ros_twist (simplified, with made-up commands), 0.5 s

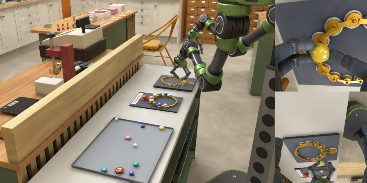R 700 -231 992, -14 22 -97, -84 -54 0, 126, tips 0 -75 146, 12 74 147, -12 74 147. L 559 17 875, -9 -4 -100, 92 39 -10, 18, tips 0 18 129, 12 -17 131, -12 -17 131. Base. Camera -712 1380 1608, 72 -57 -41, -62 -79 0

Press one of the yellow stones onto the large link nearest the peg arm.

right_twist: {linear: {x: 0.000, y: 0.000, z: 0.000}, angular: {x: 0.00, y: 0.00, z: 0.00}}
right_gripper: {position: 0.126}
right_thumb: {thumb_x: 0.000, thumb_y: 0.000, thumb_z: 0.000}
right_index: {index_x: 0.000, index_y: 0.000, index_z: 0.000}
right_middle: {middle_x: 0.000, middle_y: 0.000, middle_z: 0.000}
left_twist: {linear: {x: -0.005, y: -0.003, z: -0.024}, angular: {x: 0.00, y: 0.00, z: 0.00}}
left_gripper: {position: 0.004}
left_thumb: {thumb_x: 0.000, thumb_y: 0.002, thumb_z: 0.001}
left_index: {index_x: 0.000, index_y: 0.001, index_z: -0.003}
left_middle: {middle_x: 0.000, middle_y: 0.000, middle_z: 0.000}
cmd_vel: {linear: {x: 0.000, y: 0.000}, angular: {z: 0.000}}
